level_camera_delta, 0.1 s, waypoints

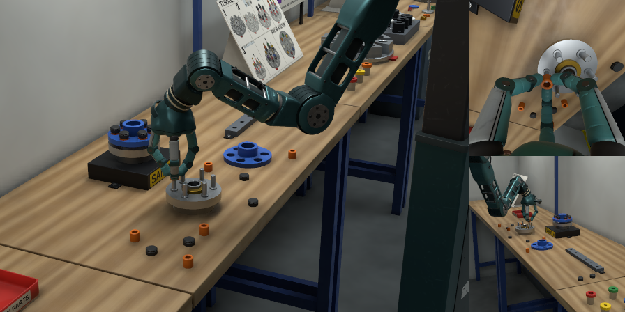R -121 676 1514, 0 100 0, 91 0 -41, 14, tips 0 -16 152, 14 8 152, -12 7 151. Base. Camera 760, 0 39 92, 100 -1 0

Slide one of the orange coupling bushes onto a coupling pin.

R500500500500499500486t500510495i486492492m514491492 B500500500
